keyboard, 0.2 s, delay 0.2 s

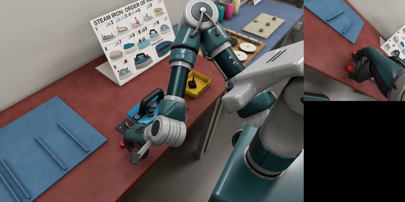R -48 662 398, -1 100 0, -75 -1 66, 36, tips 15 22 124, 24 72 125, 7 73 125, -10 40 66, -21 39 59. Base. Camera 707, 0 72 69, 100 0 0

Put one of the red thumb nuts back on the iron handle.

> f9
